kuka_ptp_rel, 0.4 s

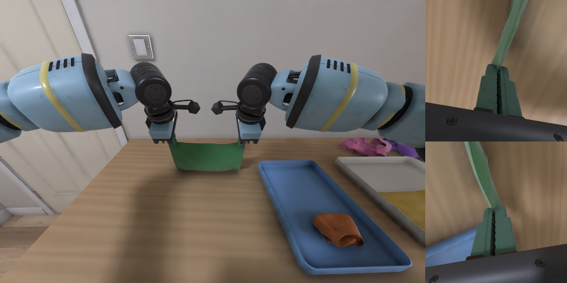R joints 144 22 -94 84 87 -84 -28, 643 -94 923, 38 0 -93, 93 1 38, 2. L joints 146 27 -96 87 88 -82 -30, 642 130 924, 37 0 -93, -93 -1 -37, 2. Torso joints 253. Base. Head 0 32. Camera 250 0 1175, 85 0 -53, 0 -100 0

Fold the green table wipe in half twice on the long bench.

R: PTP_REL {A1 -0.66, A2 3.26, A3 -0.55, A4 10.04, A5 -1.41, A6 0.26, A7 6.89}
R: GRIP(0.0)
L: PTP_REL {A1 -0.70, A2 3.36, A3 -0.22, A4 10.12, A5 -1.69, A6 0.09, A7 6.89}
L: GRIP(1.4)
SET_torso({t1 3.9})
